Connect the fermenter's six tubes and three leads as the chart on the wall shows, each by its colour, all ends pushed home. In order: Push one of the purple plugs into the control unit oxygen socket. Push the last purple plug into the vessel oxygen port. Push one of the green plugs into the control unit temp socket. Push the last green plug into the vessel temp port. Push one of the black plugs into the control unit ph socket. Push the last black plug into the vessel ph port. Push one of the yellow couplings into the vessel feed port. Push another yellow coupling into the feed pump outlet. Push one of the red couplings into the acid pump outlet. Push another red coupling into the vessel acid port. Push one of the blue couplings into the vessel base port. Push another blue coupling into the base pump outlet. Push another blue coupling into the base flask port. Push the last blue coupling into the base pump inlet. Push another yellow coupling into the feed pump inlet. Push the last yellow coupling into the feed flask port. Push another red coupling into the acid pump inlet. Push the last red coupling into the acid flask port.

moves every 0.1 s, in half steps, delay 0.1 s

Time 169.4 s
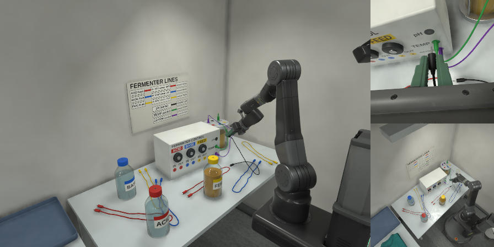C519 R567637582444569547579525556012e605528490

hold
hold
hold
hold
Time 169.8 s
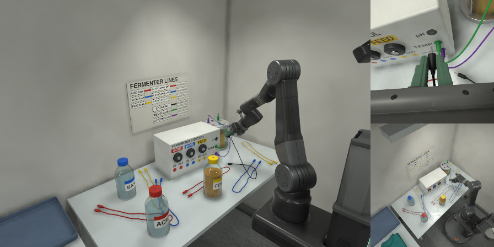C519 R566637582444568547579526556012e605528490

hold
R499502502
R496504505
R491512508
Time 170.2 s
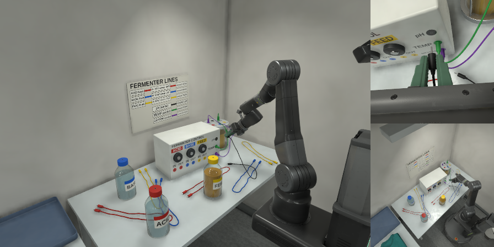C519 R566638583444568547579526556012e605529491

R485518511
R482524514
R482528514500498500500
R482526514
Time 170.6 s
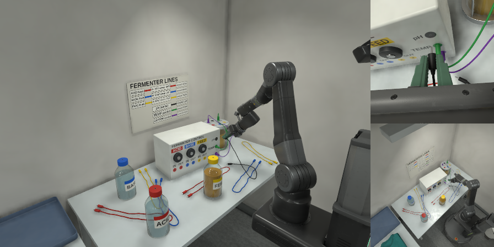C519 R562643586444568547578526556012e603532498

R482522514
R482516511
R485512511
R487504512
